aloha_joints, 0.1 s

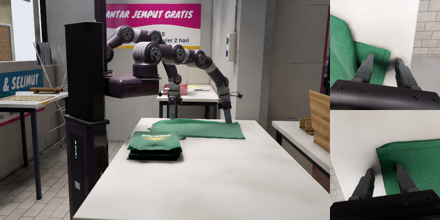R joints -1 90 -5 42 -15 49 -124, 638 -226 17, 9 -20 -98, -72 -69 7, 50. L joints -19 51 32 72 8 28 -48, 456 40 24, -6 -5 -100, 85 51 -8, 49. Torso joints 772. Base. Camera -821 -1267 400, 67 72 -18, 74 -68 1
[-0.326, 0.890, 0.565, 1.254, 0.141, 0.480, -0.830, 0.52, -0.013, 1.579, -0.093, 0.733, -0.265, 0.852, -2.163, 0.53, 0.772, 0.000, 0.000, 0.000]

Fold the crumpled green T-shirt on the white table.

[-0.325, 0.895, 0.564, 1.250, 0.141, 0.480, -0.831, 0.52, -0.012, 1.590, -0.096, 0.721, -0.265, 0.856, -2.164, 0.53, 0.772, 0.000, 0.000, 0.001]
